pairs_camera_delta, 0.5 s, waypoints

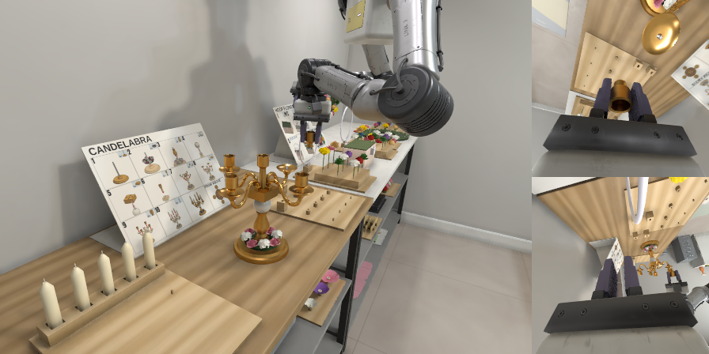R 134 -290 1303, -31 93 -18, 85 19 -48, 15. L 126 -111 895, -3 94 33, -97 -11 22, 29. Base. Camera 473, 2 -94 -34

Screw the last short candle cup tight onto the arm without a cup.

R: position x=+0 y=+0 z=+0 | L: position x=-62 y=+34 z=-43 rotation rx=+0.6 ry=+0.1 rz=-0.3 grip=-8 | base forward=+0 left=+0 turn_left=+0.0
